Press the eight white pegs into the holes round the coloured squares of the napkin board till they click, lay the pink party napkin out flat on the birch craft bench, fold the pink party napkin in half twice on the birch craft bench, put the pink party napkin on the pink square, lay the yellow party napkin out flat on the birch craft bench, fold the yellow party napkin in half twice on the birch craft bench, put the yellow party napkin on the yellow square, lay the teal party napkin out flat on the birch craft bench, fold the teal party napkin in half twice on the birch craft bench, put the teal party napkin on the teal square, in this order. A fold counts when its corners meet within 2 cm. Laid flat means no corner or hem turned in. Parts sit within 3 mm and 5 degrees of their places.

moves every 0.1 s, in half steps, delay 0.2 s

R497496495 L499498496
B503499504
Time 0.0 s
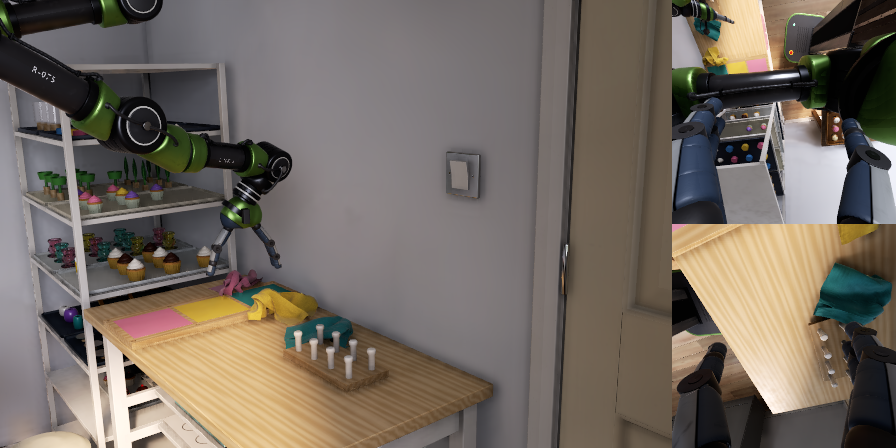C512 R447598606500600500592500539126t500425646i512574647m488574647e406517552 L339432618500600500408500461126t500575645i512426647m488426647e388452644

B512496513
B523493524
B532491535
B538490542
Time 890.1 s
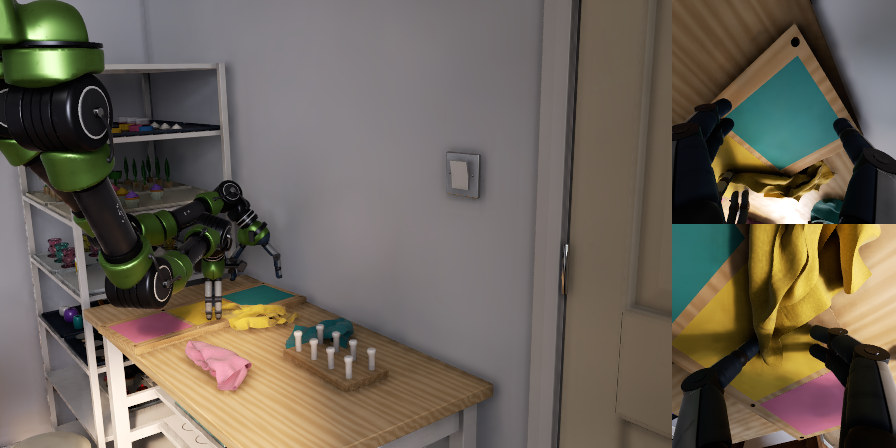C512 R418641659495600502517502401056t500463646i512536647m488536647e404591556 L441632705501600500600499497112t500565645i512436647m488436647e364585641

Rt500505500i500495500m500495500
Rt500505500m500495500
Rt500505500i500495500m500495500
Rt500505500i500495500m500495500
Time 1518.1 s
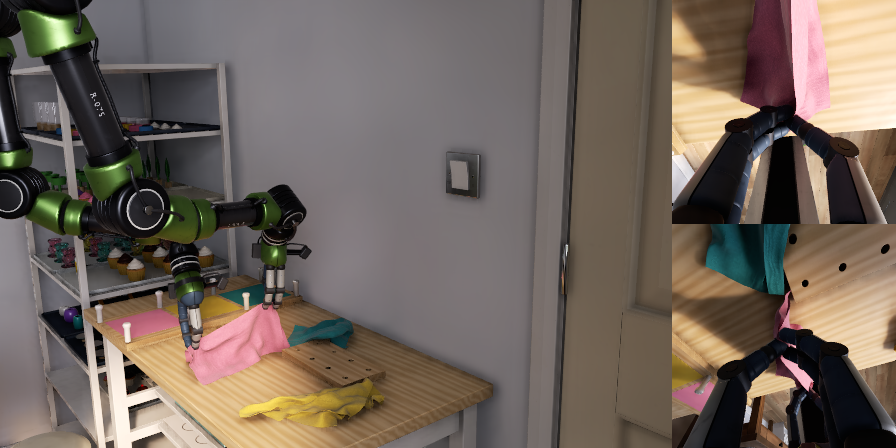C512 R461619605491600496532499405000t500495646i512504647m488504647e411550530 L421632584502600502542501409000t500510645i512501646m488499646e330553600

R498498500501498496500 L476462507502504498500
R498496500 L478462510502506498500
R498496500503498496500 L479464512
R500496502502498498500 L482468511500504498500
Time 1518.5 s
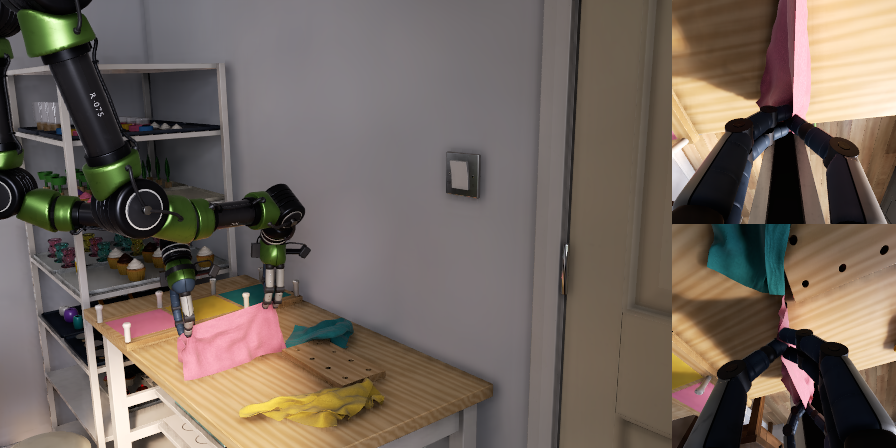C512 R461619605492600496533499406000t500495646i512504647m488504647e411550530 L417625585503600502541501409000t500510645i512501646m488499646e324553600

L486474507
L489484504500502500500
hold
hold
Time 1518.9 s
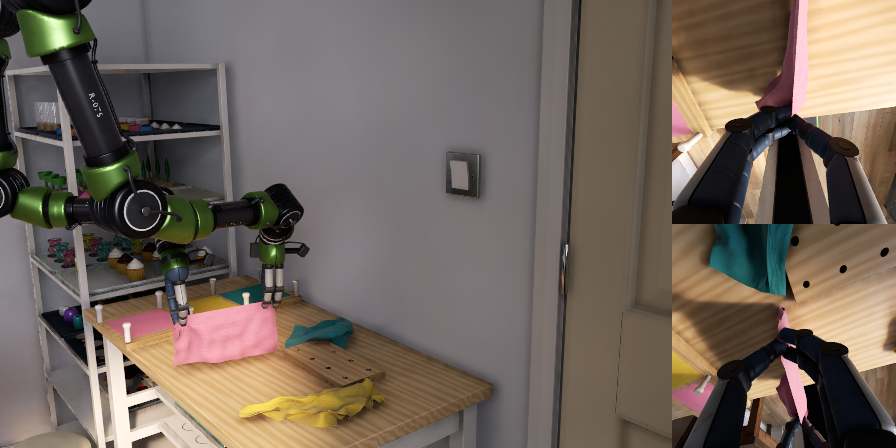C512 R460619605493600497534500406000t500495646i512504647m488504647e410550529 L415620587505600502539500408000t500510645i512501646m488499646e320553599

hold
hold
R500498500500500498500
hold
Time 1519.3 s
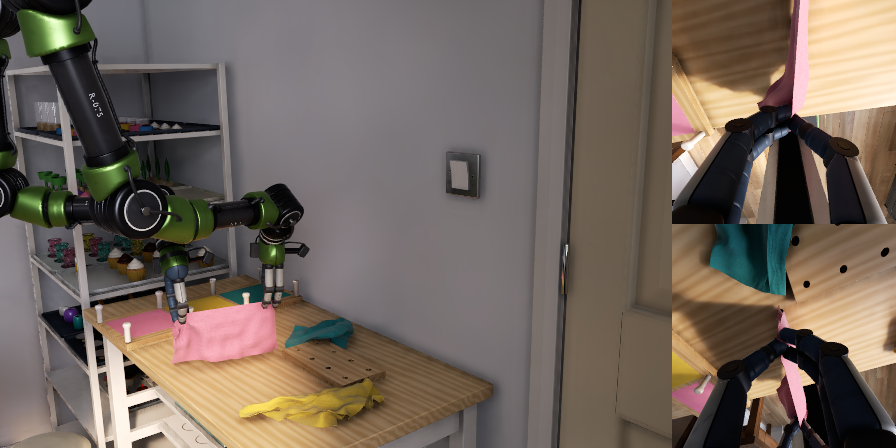C512 R460619605493600497534500406000t500495646i512504647m488504647e410550529 L415619587504600503539501408000t500510645i512501646m488499646e320553599

hold
R502498500
hold
hold
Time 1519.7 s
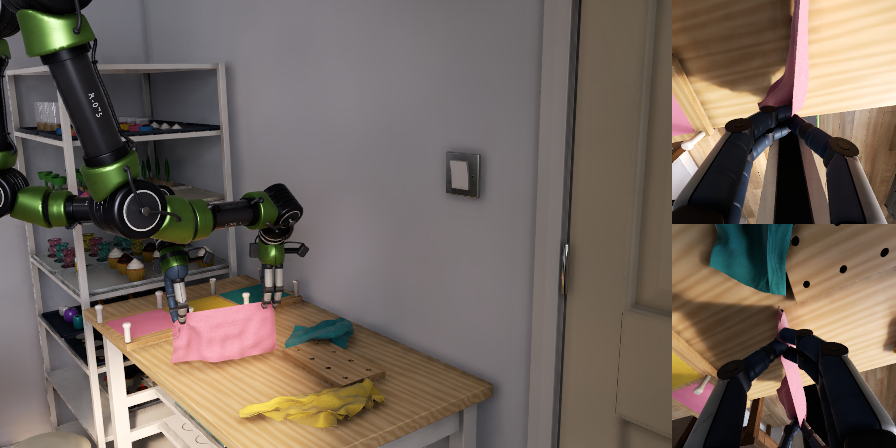C512 R460619605493600497534500406000t500495646i512504647m488504647e410550529 L415619587504600503539501408000t500510645i512501646m488499646e320553599

hold
hold
hold
hold
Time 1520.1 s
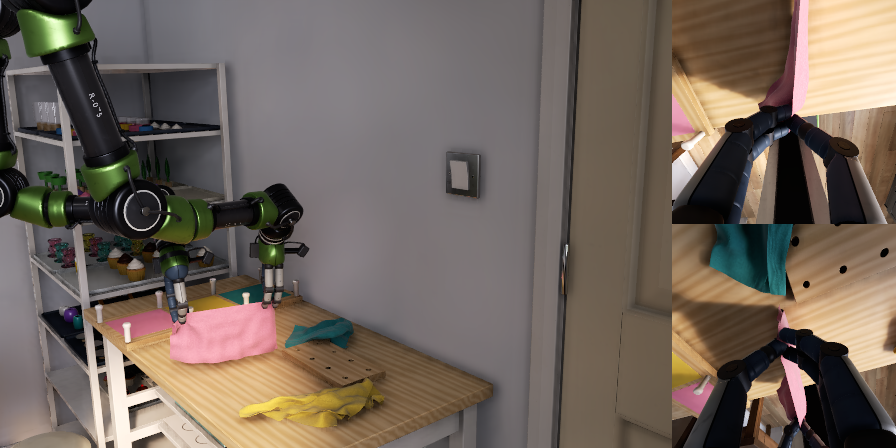C512 R460619605493600497534500406000t500495646i512504647m488504647e410550529 L415619587504600503539501408000t500510645i512501646m488499646e320553599

hold
hold
hold
hold
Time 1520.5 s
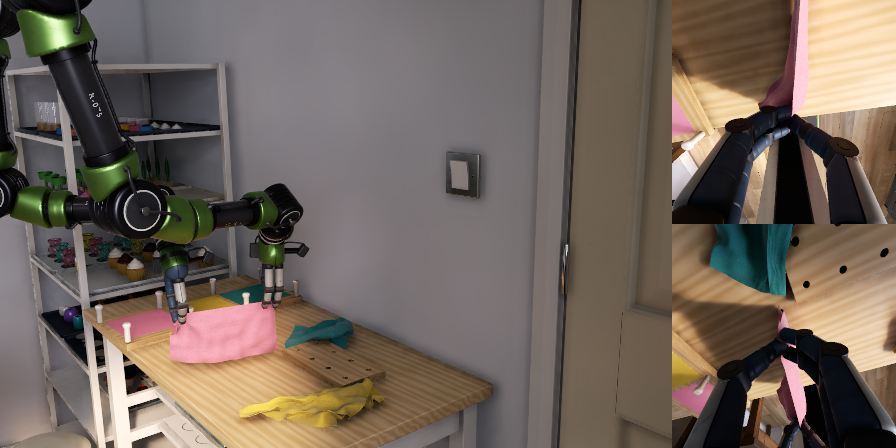C512 R460619605493600497534500406000t500495646i512504647m488504647e410550529 L415619587504600503539501408000t500510645i512501646m488499646e320553599

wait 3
R502496498500506500500 L497500505500504498500
R502496498500510500500 L495498515500508498500
R503496496500518500500 L493498525501512496500
R501496494500522502500 L491496533499516494500
R502496492502526502500 L491496535499518494500
R500496492502526502500 L492496539499520494500
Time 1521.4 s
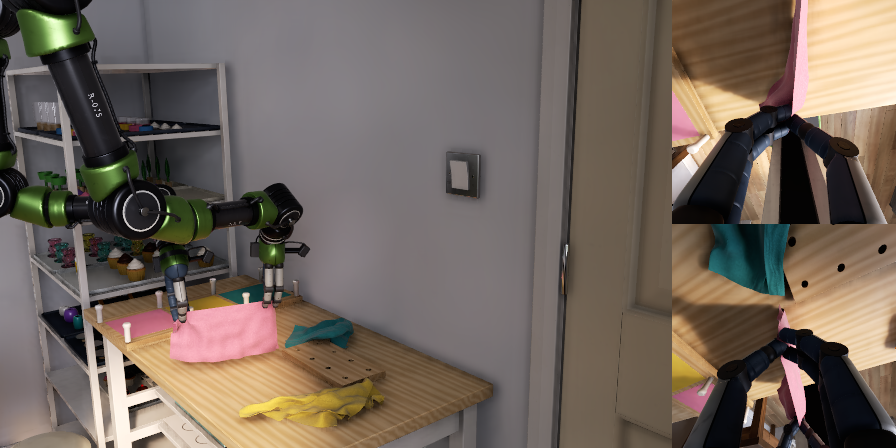C512 R461619605493600497529500404000t500495646i512504647m488504647e410550529 L415619589505600503536500407000t500510645i512501646m488499646e320553599

R500496492500526502500 L494496540499518494500
R500496492500526502500 L494496540499518494500
R500498492500528502500 L494496540499518494500
R498498491500528502500 L494496540501520494500
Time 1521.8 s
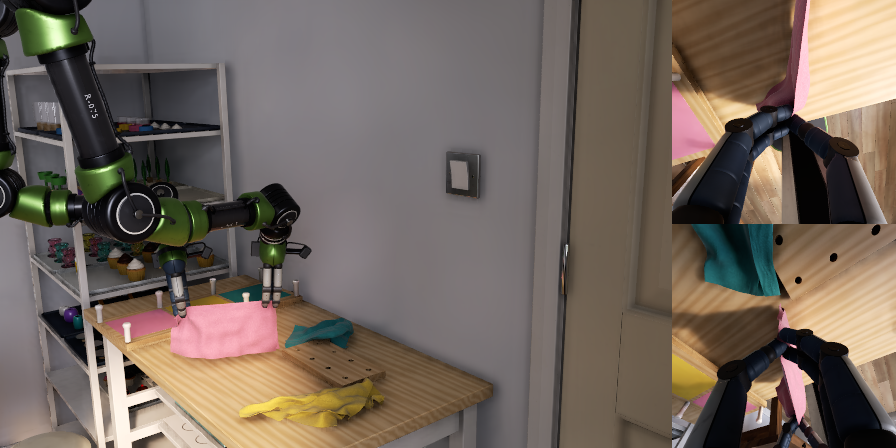C512 R461618604491600499515500401000t500495646i512504647m488504647e408551526 L414619596509600501525499403000t500510645i512502646m488499646e319553598

R498498491500528502500 L496496540499520494500
R498496491502526502500 L498496540499520494500
R496498491502526502500 L500498541499518494500
R494498491502526502500 L500498539497518493500
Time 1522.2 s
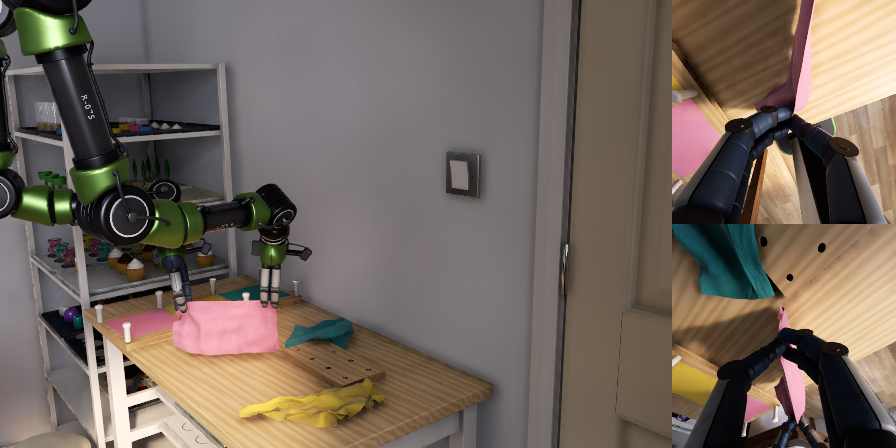C512 R461618603490599500499500400000t500495646i512504647m488504647e406551524 L413618602513599499514497401000t500510645i512502646m488499646e320553598

R492498488501526504500 L501500537497520493500
R490500488501526504500 L503500537497520493500
R493502486501526504500 L505500538497520493500
R492502488503526505500 L505500536497520493500
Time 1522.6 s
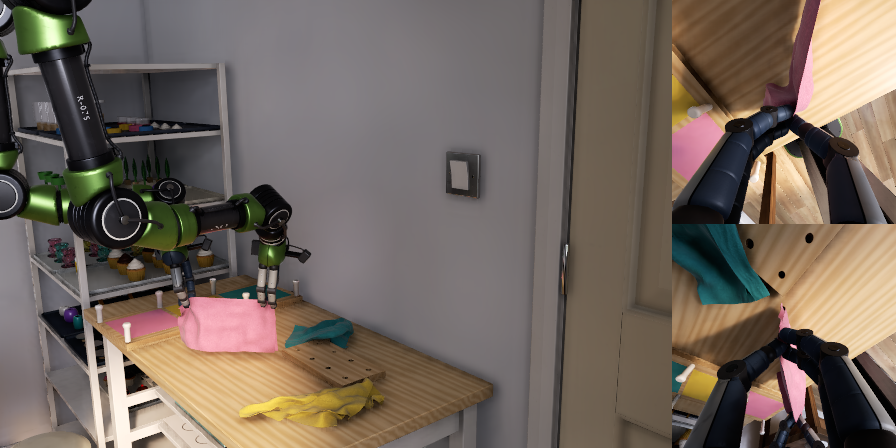C512 R460618601488599503484501401000t500495646i512504647m488504647e403552522 L413618609517598496503495400000t500510645i512502646m488499646e323553598

R492504488503526505500 L504502531495520493500
R491508486501526504500 L503506527497518493500
R489514484500520502500 L498514518498516498500
R488524479498514500500 L495524507500514500500
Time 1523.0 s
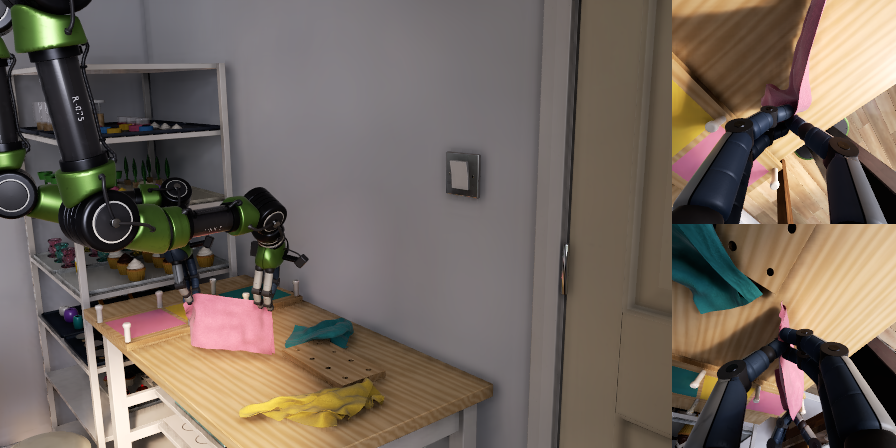C512 R459618600485599506469501405000t500495646i512504647m488503647e401553519 L414618615520598492491493401000t500510645i512502646m488499646e327553600

R486534479499508496500 L493530495504512503500
R488538479499506496500 L491536486504510503500
R486538477499504496500 L488538479504508503500
R485536475499504496500 L487536475504506503500
